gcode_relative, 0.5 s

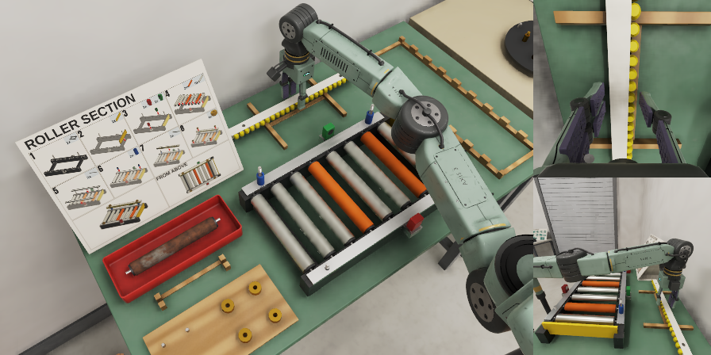R 926 -41 892, 0 0 -100, -100 0 0, 46. Base. Camera 236 486 1815, 46 -29 -84, -55 -84 -2

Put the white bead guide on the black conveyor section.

G91 G1 X-0.1 Y0.5 Z-10.4
